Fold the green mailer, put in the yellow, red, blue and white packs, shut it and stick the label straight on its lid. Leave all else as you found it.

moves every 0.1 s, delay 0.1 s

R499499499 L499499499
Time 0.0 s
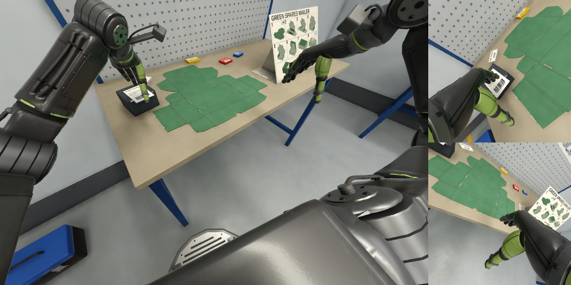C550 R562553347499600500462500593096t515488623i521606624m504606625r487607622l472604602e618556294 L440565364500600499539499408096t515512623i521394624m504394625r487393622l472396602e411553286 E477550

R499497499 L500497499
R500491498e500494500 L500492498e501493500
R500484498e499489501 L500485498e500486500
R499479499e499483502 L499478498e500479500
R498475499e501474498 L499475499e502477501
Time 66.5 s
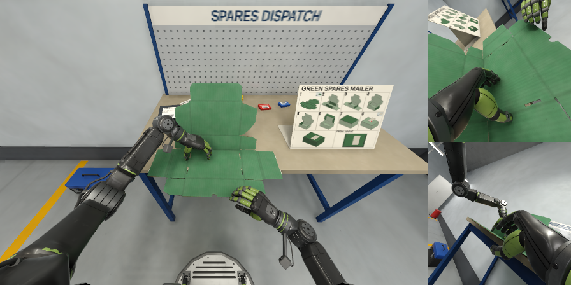C545 R521633305424547545459412524040t515519625i521574626m504575625r487575622l472577609e583622209 L480630356501600502401501490085t515504624i521403625m505404625r488403622l473402606e420602294 E500545

R496498521500501500500e501506519
R496498524e501506520 Lm499493501
R496492519499501499500e505503518
R497479510498500497500 Lt501497501
R498470505496499494500
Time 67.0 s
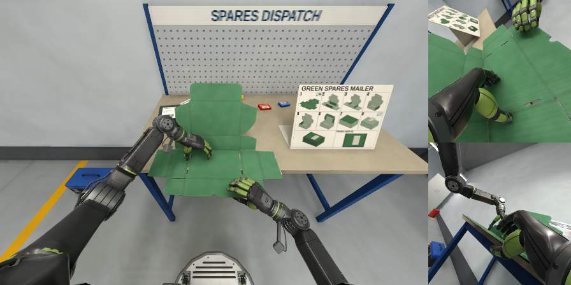C545 R519631315425548546459412525040t515519625i521574626m504575625r487575622l472577609e584625218 L480630356501600502400501490085t515503624i521403625m505404625r488403622l473402606e420602294 E500545

R497468508493498490500 Lm498492501
R495470512492498486500 Lt501497501
R495475515492498485500t500504499
R496481517492497486500t500506499
R496486519492495486500t499507499 Lm500492501
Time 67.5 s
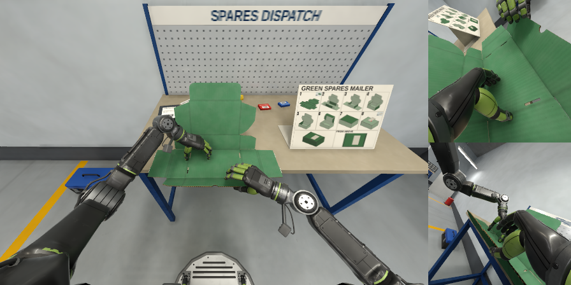C545 R517616320437569535439428533045t516515625i521574626m504575625r487575622l472577609e610609243 L480630356501600502401501490084t516502625i521403625m503403625r488403622l473402606e420602294 E500545

R496490520492493485500t499508499
R496493520493492485500t498508499
R497497523495490487500t498508500 Lm501492500
R497500528496487490500t497508500 Lt500499500
R498501525497487494500t496507500
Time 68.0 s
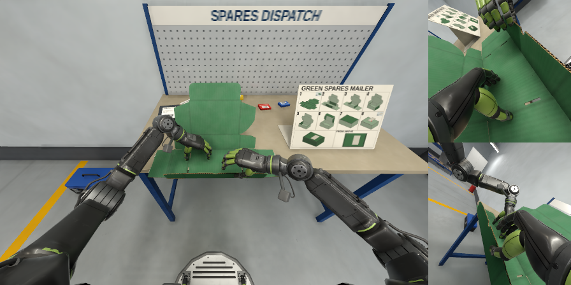C545 R516613329452585520420448531041t517519624i521574626m504575625r487575622l472577609e609604263 L480630356501600502401501490084t516502625i521403625m503403626r488403622l473402606e420602294 E500545

R498501514499492497500 Lm502493500
Rt494504499 Lt499499500
Rt494503499
R499501501500500501500t493503499 Lt498500500
R500502505500498501500t493502499
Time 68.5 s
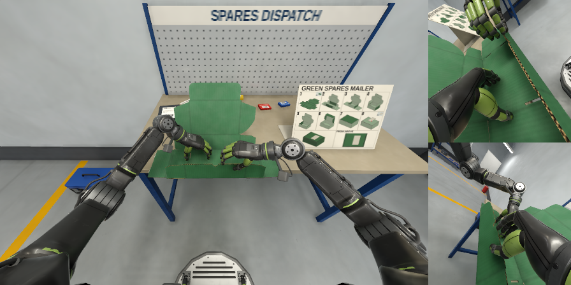C545 R516613335456589512414454523038t517521625i521574626m504575625r487575622l472577609e605603272 L480630356500600502401501489084t516502625i521403625m504403625r488403622l473402606e420601294 E500545

R503504513500495499500
R504506519499494498500t493501499 Lt498500500
R502510520499496498500t493499499 Lm502497501
R499514518500498498500t493498500 Lt498500500m502499501
R498516516t493496500 Lm502500501
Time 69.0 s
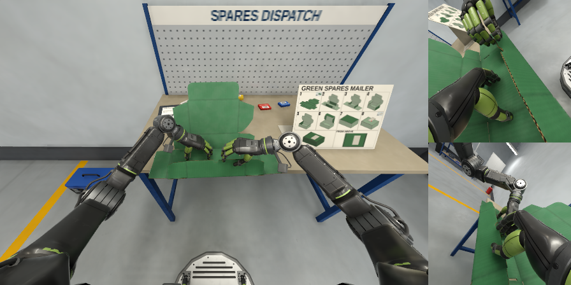C545 R517616341457590508412456518035t516524624i521574626m504575625r487575622l472577609e601602277 L480630356500600501401500489087t516503625i521403625m504399625r488403622l473402606e420601294 E500545

R499515512500500499500t493495500 Lm502501501
Rt491494500
Rt490491501 Li500501500m502499501
Rt489489501 Lt500492501i500504501m501503501
Rt488488501 Lt501485501i500508501m501505500
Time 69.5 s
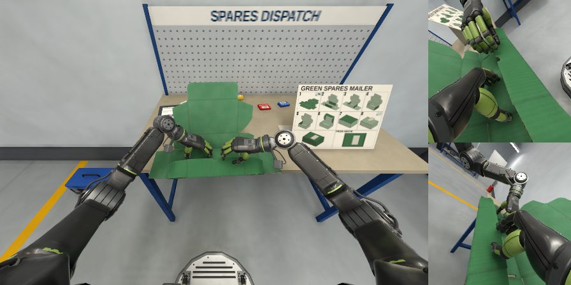C545 R517619345459591508411458518034t518526623i521574626m504575625r487575622l472577609e598603280 L480630356500600502401501489087t515503624i521404625m503399625r488403622l473402606e420602295 E500545

R498511504t488487501 Lt501481501i500509501m501506500
R499513505t487486501
R499516505t487485501 Lt501485501i500507501m500505501
R499518506t486484501 Lt501490501i500504501
R499520506t485483501 Lt502493501i500502501m500502501
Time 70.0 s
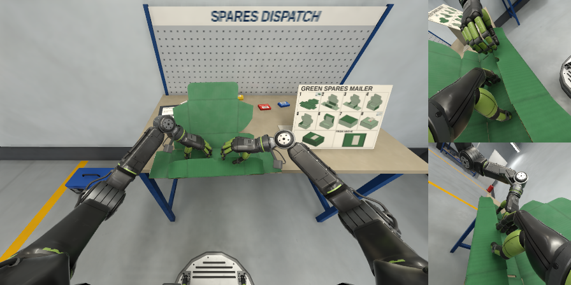C545 R517619346459591509411458518034t518525623i521574626m504575625r487575622l472577609e598603281 L480630356500600502401500490082t513500625i520406626m504402625r488403622l473402606e420602295 E500545

R498521506t485481501 Lt502496501i501501501
R498522506t484480501 Lt502497501i501500500m500501501
Rt483478501 Lt502498500i501499499
Rt482476500 Lt502497500
R497522505t481474500 Lt502495501i501500500
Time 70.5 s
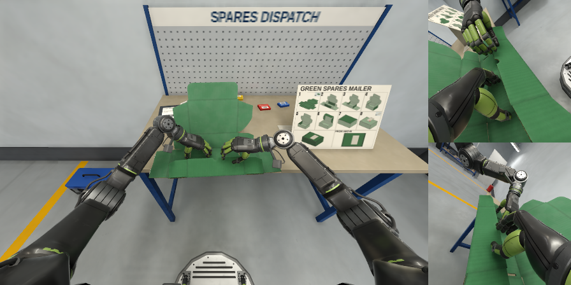C545 R517620347459591509411458518033t519527623i521574626m504575625r487575622l472577609e598603282 L480630357500600502401501490082t513502624i521406626m503403625r488403622l473402606e420602296 E500545

Rt480473499 Lt502496501i500499500m501500500
R499516503500498501500t479472499 Lt502498500
R502502499500496502500t479471498 Lt502499500
R505490493500496503500e509497494 Li500499500
R505482481500499505500t489482496e516497485
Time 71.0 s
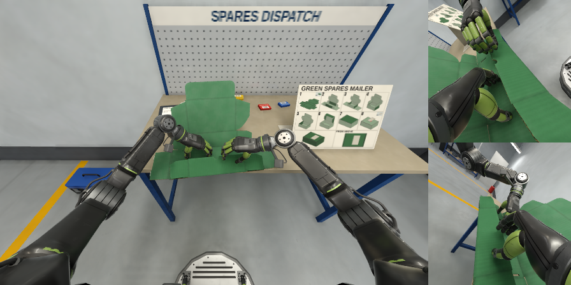C545 R518617344458591508411457515055t504504624i521574626m504575625r487575622l472577609e600602280 L481630356500600501400500490083t516502624i521405626m504403624r488403622l473402606e421601295 E500545

R504486473501504507500t496494498e520502474 Lt499499501
R503494471501508509500t502502501
R503500472502510510500t506508502 Lt499500500
R503503473503510511500t511515503
R503503479502508510500t512517502 Li500498500
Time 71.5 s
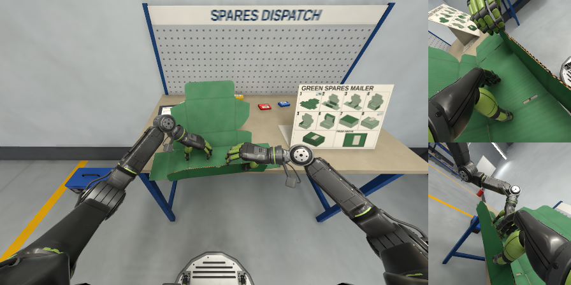C545 R520613332448584517420445524057t503503623i521574626m504575625r487575622l472577609e608603266 L480630355500600501401500490083t516502625i521406626m504404625r488403622l473402606e420601294 E500545

R501502490t509513501
Rt505508500
hold
hold
R499500500500500500500
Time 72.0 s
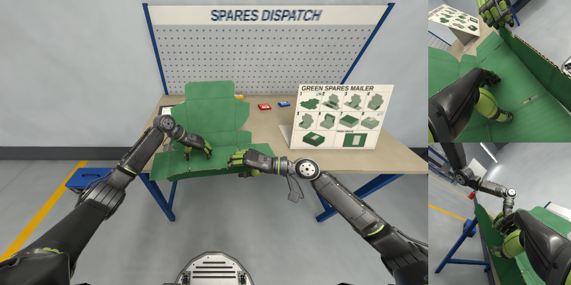C545 R521614328444580521425440527041t514519625i521574626m504575625r487575622l472577609e611605256 L480630355500600501401501490083t516502624i521405626m504403625r488403622l473402606e420601294 E500545

R501500500
R514502503500503500500
R530506507499507499500
R537506509499507499500
R538504508499504499500
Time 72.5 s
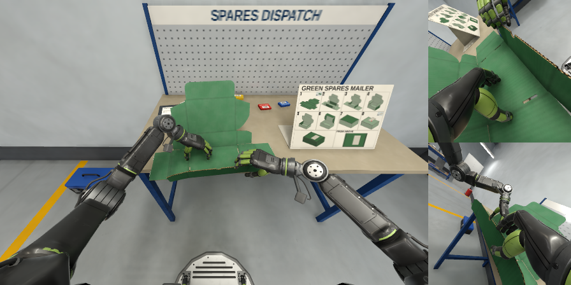C545 R530615330445580524427440533041t514519625i521574626m504575625r487575622l472577609e614603252 L480630355500600501401501490083t516502624i521405626m504403625r488403622l473402606e420601294 E500545

R539502507500502499500
R538501508
R522499517500498499500i499497500
R504497527499495498500
R493495531499490497500
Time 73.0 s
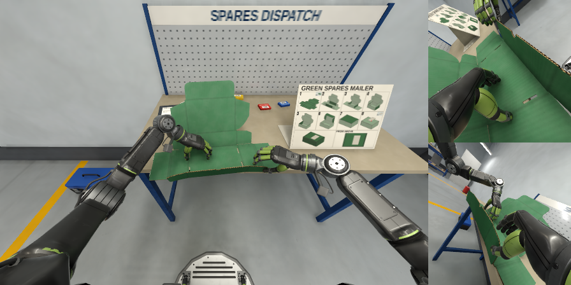C545 R546615338446581523426441532041t515519625i521574626m504575625r487575622l472577609e616601253 L480630356501600501401501490083t515502624i521405626m504403625r488403622l473402606e420601295 E500545

R490495528499487496500
R486495523499485495500i500501500
R482495519499483495500t500501499
R478495514499482496500
R475495510500482498500t500503499
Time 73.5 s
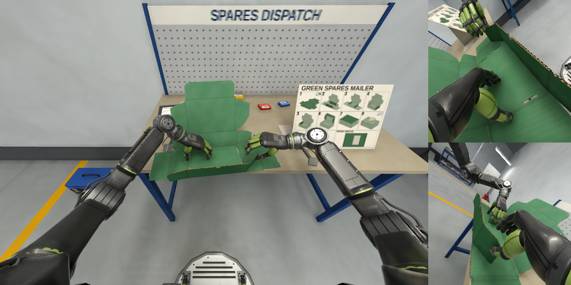C545 R539613348448585505415448510043t515517624i521575626m504575625r487575622l472577609e604599277 L480630355501600501401501490083t516502624i521405626m504403625r488403622l473402606e420601294 E500545

R472495504501482499500
R472497498500483499500
R473498492500483499500t500503500
R474499486500483500500t500503500e482496516
R477502480500487500500e490501506
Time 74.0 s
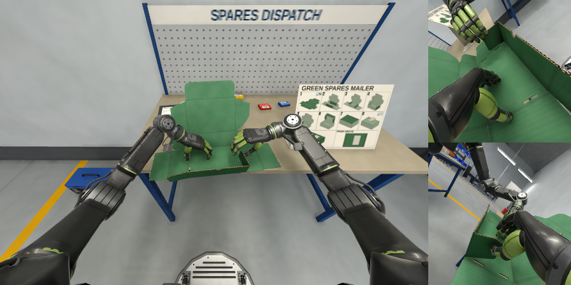C545 R524612346450586488416449481041t515519624i521575626m504575625r487575622l472577609e591597291 L480630355501600501400501490083t516502624i521405626m504403625r488403622l473402606e420601294 E500545

R480503478500492500500e496506498
R487503484
R496500495
R508498510500502500500
R516496521500506500500
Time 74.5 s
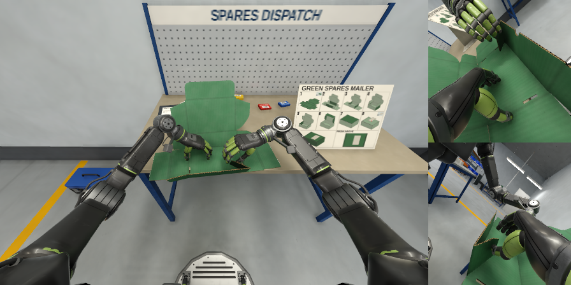C545 R519613340451586485418449475039t515520624i521575626m504575625r487575622l472577609e590599290 L480630355501600501401501490083t516502624i521405626m504403625r488403622l473402606e420601294 E500545

R520496521500511500500
R522498516500514500500t500499500
R526500510500515500500
R529501506500515500500
R520501502500510500500t500499500
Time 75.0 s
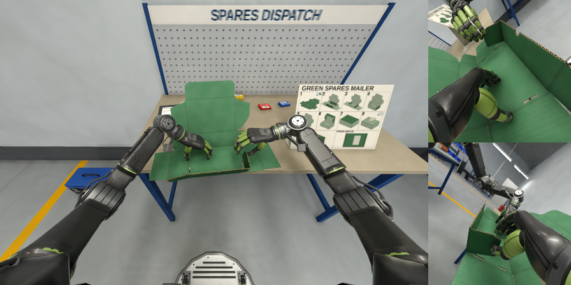C545 R532612349449586496414449494040t515520624i521575626m504575625r487575622l472577609e596597287 L480630355501600501400501490083t516502624i521405626m504403625r488403622l473402606e420601294 E500545

R507500500
hold
hold
hold
hold
R498499499
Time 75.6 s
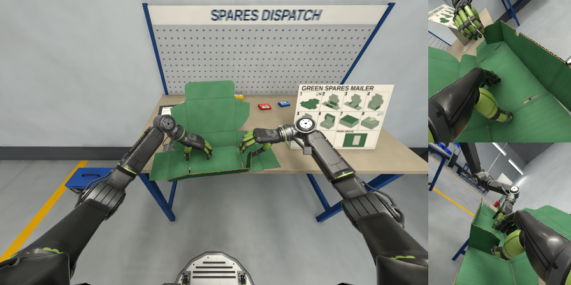C545 R536613350449586499414449499040t515520624i521575626m504575625r487575622l472577609e600598284 L480630355501600501401501490083t516503624i521405626m504403625r488403622l473402606e420601294 E500545

hold
hold
hold
R521495503
R540491506500501500500t500504500i500495500m500495500r500495500l500496500
R534492510500507499500
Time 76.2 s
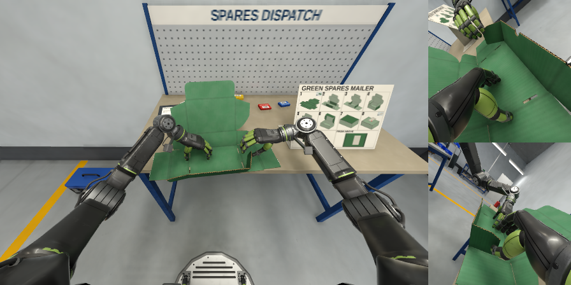C545 R539612350449586499414449499040t515520624i521575626m504575625r487575622l472577609e601597283 L481630355501600501401501490083t516502624i521405626m504403625r488403622l473402606e420601294 E500545

R518498513500513498500t500501500i500498500m500498500l500496500e512494492
R508501515501516497500t501511498i500494498m500498499
R505502516501517496500t500502500i500499500m500499500
R505503515501518496500t501511498i500492499m500496499
R505503516501518497500t500497501i500502501m500501501
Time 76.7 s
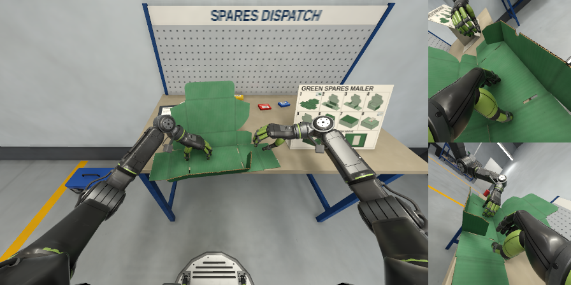C545 R551611358453588511414452519026t515528623i521568625m504570625r487570622l472572609e606594279 L480630355501600501401501490083t516503624i521405626m504404625r488403622l473402606e420601294 E500545

R504503516500518497500m500500501
R504503516500517497500t499494501
R505503516501517497500
R504503516501518496500
R504503516501518496500
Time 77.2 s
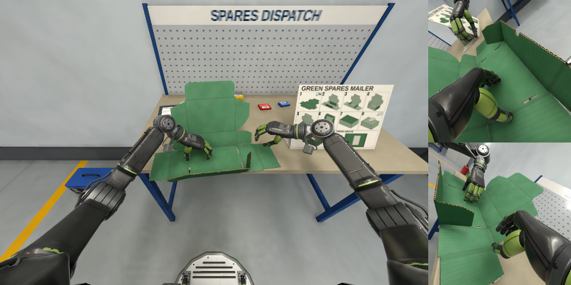C545 R554613367465590526422457546030t515525624i521569626m504569626r487570622l472572609e609595275 L480630355501600501401501490083t516503624i521405626m504404625r488403622l473402606e420601294 E500545

R503503517501518497500
R501505518501517497500
R499506520501517496500
R498507521501518496500
R499507521501518497500
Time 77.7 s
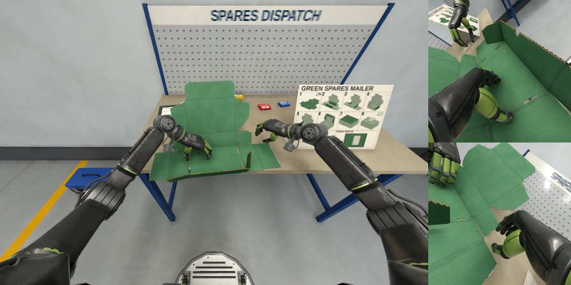C545 R557617379484592536441461571030t515524624i521569626m504569626r487570622l472572609e607595277 L480630355501600501401501490083t516503624i521405626m504403625r488403622l473402606e420601294 E500545

R499507522501517497500
R499508521501517496500
R498513518501515497500e481512509
R499520514501512498500e482512506
R499521508500507498500e487511502
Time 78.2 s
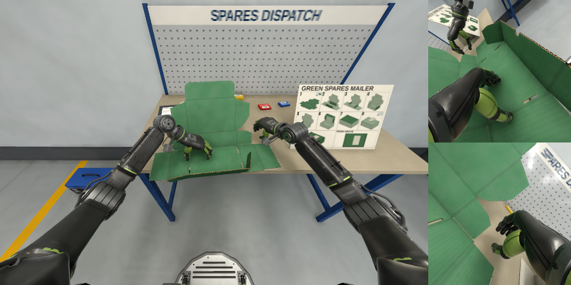C545 R557621389498591540461462584030t515524624i521569626m504569626r487570622l472572609e600599282 L480630355501600501401501490083t516503624i521405626m504403625r488403622l473402606e420601294 E500545

R499517501500503499500e494508498
R500509493
R501503486 L497513497
R500502484500502499500m500500499 L495513497499502501500
R498502485500504500500 L492513496499504501500
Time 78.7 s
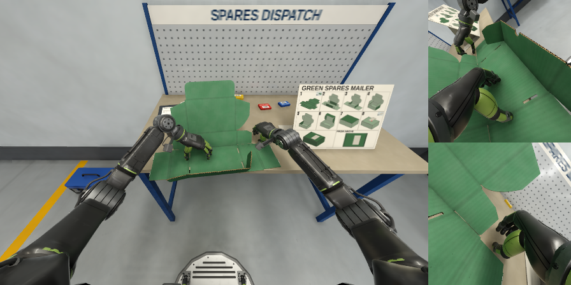C545 R558628388502591541467462586027t514527623i521569626m504569626r487570622l472572609e598603280 L480629355501600501401501490083t516503624i521405626m504403625r488403622l473402606e420601294 E500545

R496501486499504500500t501495502 L489513496499505500500
R495501485499504500500t502494502 L488513496499505500500
R495501485499504500500t503494502 L487513497499505500500
R495502485499505500500t504494501 L486513497499504500500
R495502486499505499500t504493501 L486513497499504500500m500502501
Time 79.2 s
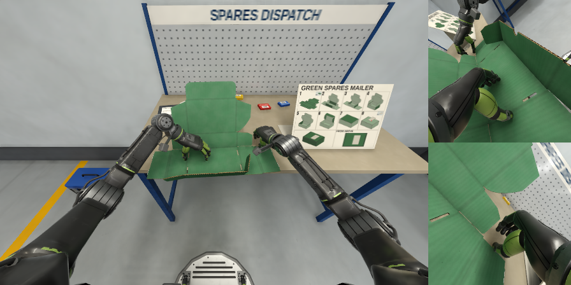C545 R556627381505591541473462589028t513527624i521569626m504569625r487570622l472572609e597607275 L478629355500600501400500498083t517500625i521403626m504401624r488403622l473402606e419600295 E500545

R496502487499504499500 L487513497499504500500
R497503492 L489513498498503499500
R498503496t503493501
L494513499499500500500
R498503499t503492501
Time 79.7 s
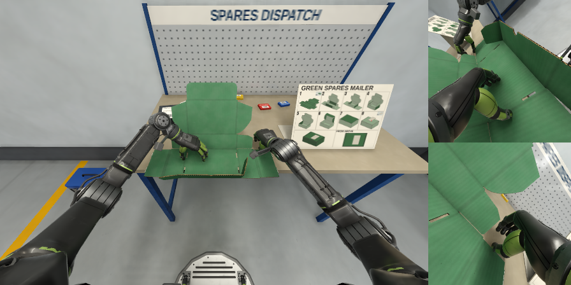C545 R556627376508591540478462590028t515526624i521569626m504569625r487570622l472572609e596610272 L475629354500600501400500504081t517498625i521403626m504400625r488403622l473402606e418599295 E500545

hold
R498501500499500501500t503487501i500505500m500505501r500505500l500505500
R499491502497501504500t503485501
R500482505495502507500t503485500
R501483506494504510500m500502500
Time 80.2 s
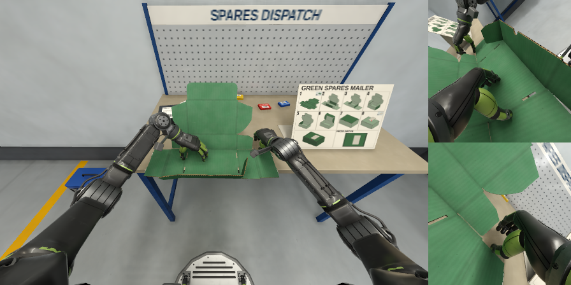C545 R556625376505593538481464591043t517515625i521574626m504573626r487574622l472576609e597608274 L475629354500600501400500504081t517498625i521403626m504400625r488403622l473402606e418599295 E500545

R501490505492505513500t498503500
R500495504491505515500t497508500
R500495503491505516500
R501495503491505515500
R501495503491505515500
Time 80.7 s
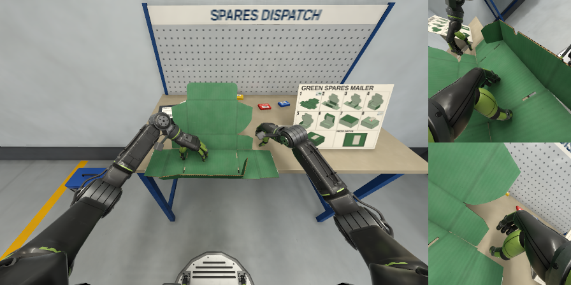C545 R556621378485596525496474596043t515517625i521574626m504575626r487575622l472577609e595606278 L475629354500600501400500504081t517498625i521403626m504400625r488403622l473402606e418599295 E500545

R500496503491505515500
R500496503491505515500
R500496503491505515500
R501496503491505515500
R501496503491505515500
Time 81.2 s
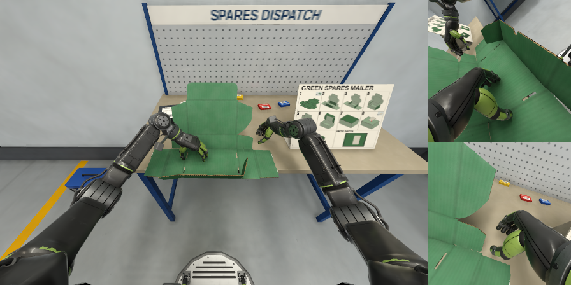C545 R556619379459590512511492599041t515518625i521574626m504575626r487575622l472577609e593605281 L475629354500600501400500504081t517498625i521403626m504400625r488403622l473402606e418599295 E500545

R500497503490505515500
R499497503491505514500
R498497503491506514500
R497497502491506515500
R495497501491505515500
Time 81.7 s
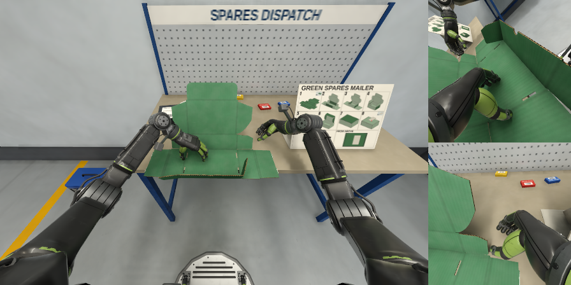C545 R555616380433574502520516597041t515518625i521574626m504575626r487575622l472577609e590604285 L475629354500600501400500504081t517498625i521403626m505400625r488403622l473402606e418599295 E500545

R494497501491505515500
R493497501491505515500
R493497501491505515500
R493497501491505515500
R493497501491505515500
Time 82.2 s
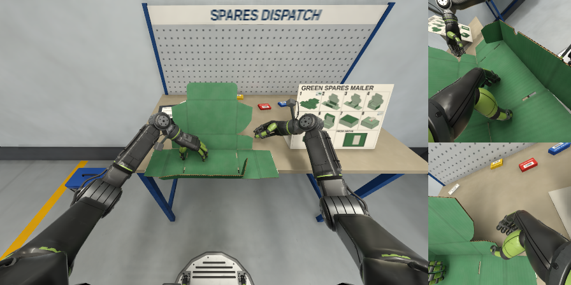C545 R551614381414551498521539590041t515518625i521574626m504575626r487575622l472577609e586605287 L475629354500600501400500504081t517498625i521403626m505400625r488403622l473402606e418599295 E500545

R492498500491505514500
R484498499493504512500
R477498496495503509500
R482498486499501504500
R493497475503499499500
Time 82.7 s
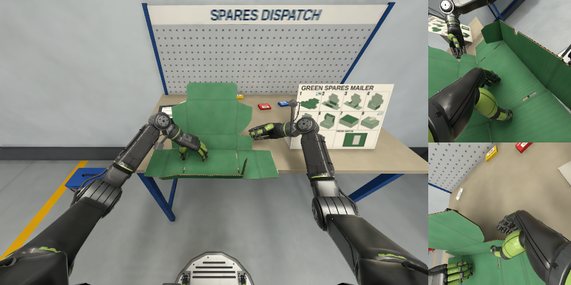C545 R544613379405531500517554582041t515518625i521574626m504575626r487575622l472577609e583609285 L475629354500600501400500504081t517498625i521403626m505400625r488403622l473402606e418599295 E500545

R498496470505498497500
R497495469507497497500
R493495470510496496500
R488495472512497495500
R482495475513501494500
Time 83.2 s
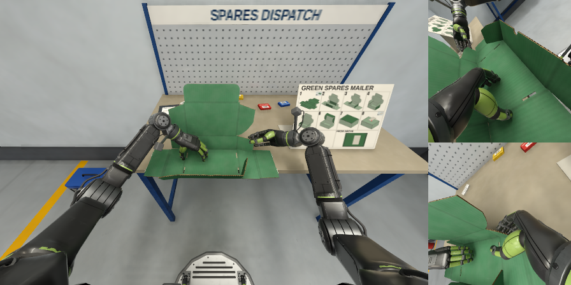C545 R542611365407536500517543589042t515518625i521574626m504575626r487576622l472577609e586615273 L475629354500600501400500504082t517498625i521403626m505400625r488403622l473402606e418599295 E500545

R477496478513505493500m500498499
R472497483512507493500
R469497488511508494500m500498499
R468497496507509496500t500501500
R468497504503511498500m501498500
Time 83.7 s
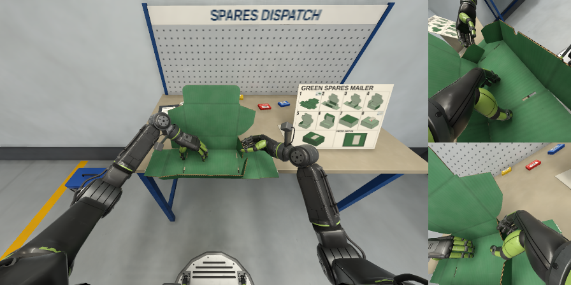C545 R530610355413546518530518594041t515519625i521575626m504575625r487575622l472577609e581624260 L475629354500600501400500504082t517498625i521403626m504400625r488403622l473402606e418599295 E500545

R470499511501512500500e468506506
R472501515500512500500e478501510
R475504518499508500500e493495516
R479506520500503500500e497494517
R488505514500501500500e497497511
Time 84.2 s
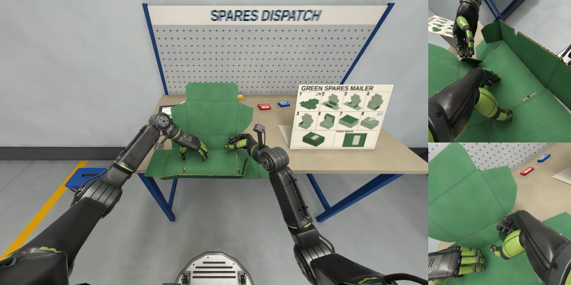C545 R516610362419547536548516587040t515519625i521575626m505573625r487575622l472577609e569626264 L475630354500600501400500504081t517498625i521403626m504400625r488403622l473402606e418600295 E500545

R497501503m499501500
R509496489500499500500
R519494480500496500500
R525496480500491500500m500501501
R528499484499487499500
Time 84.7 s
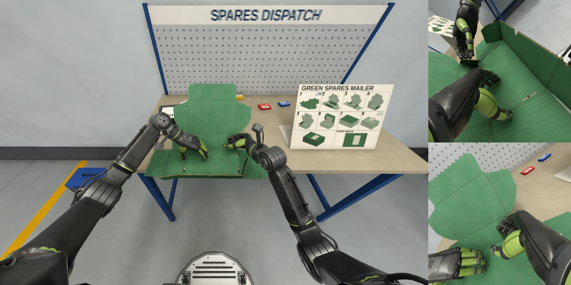C545 R517610360419546535546515587040t515519625i521574626m504573625r487575622l472577609e574625264 L475629354500600501400500504081t517498625i521403626m504400625r488403622l473402606e418599295 E500545

R530502491498487500500m500501500
R528503497497489502500
R517503501497493502500i500503500
R505502502i500504500
Ri500505500
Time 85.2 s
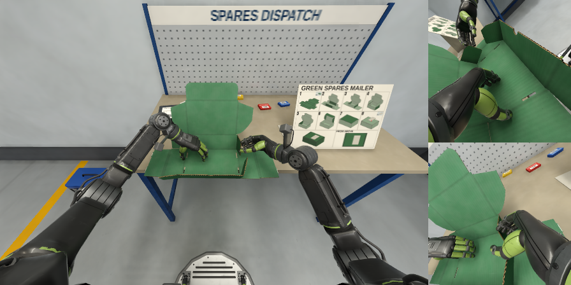C545 R531609355412545517528518594039t515519625i521572625m504575625r487575622l472577609e592619260 L475629355500600501400500504082t516498625i521404626m504400625r488403622l473402606e417600295 E500545

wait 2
Ri499504501
hold
R501501501500499499500t500493499i499511500m500507500r500507500l500507500
R513499501503493496500t500490500i499516500m500510500r500510500l500509500
R526495500506487492500i499517500
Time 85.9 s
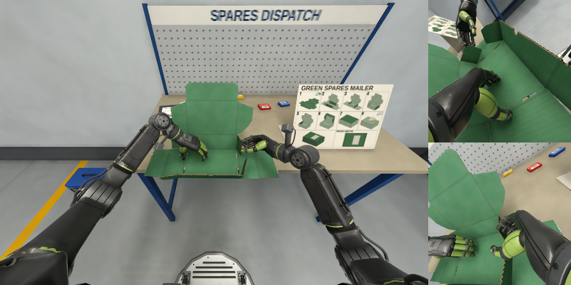C545 R534609355413547514524516596051t515514624i521581625m504580625r487580622l472583610e595617260 L475629355500600501400500504081t516498625i521403626m504400625r488403622l473402606e418600295 E500545

R533493500507485491500t500495500i499512499l500504500
R530491500507485492500t500494500i500503500m500505500r500506500l500505499
R520493501508485492500t500487500i501506500m500513500r500513500l501509497
R510497502508485492500
R505500502508485492500
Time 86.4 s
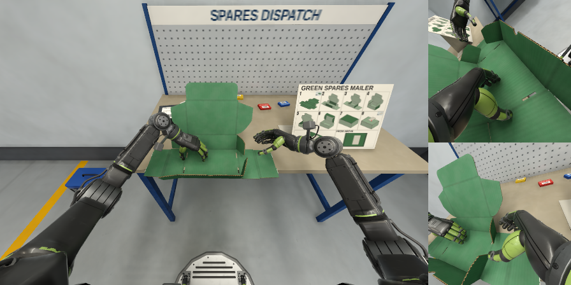C545 R547606354419558499500501600076t515502625i521594625m504592625r487593622l473592608e605608262 L475629354500600501400500504082t517498625i521403626m504400625r488403622l473402606e417600295 E500545

R503500502508485491500
R502500502508485491500
R502500502508485492500
R501500502508486492500
R501500502508486491500
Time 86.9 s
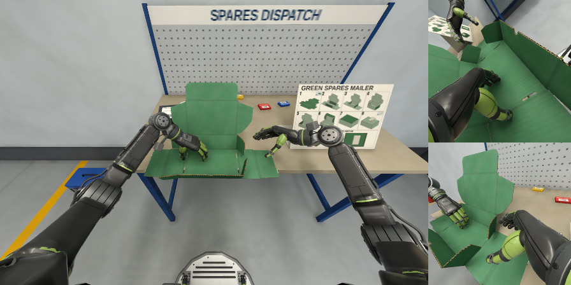C545 R550607354431571487470488595085t515497625i521597625m504597625r487597622l473595606e606604268 L475629354500600501400500504082t517498625i521403626m504400625r488403622l473402606e417600295 E500545

R501500502507485491500
R502500502507485492500
R501500501508485492500
R501500501508485491500 L494508498
R501501501508485491500 L494489497
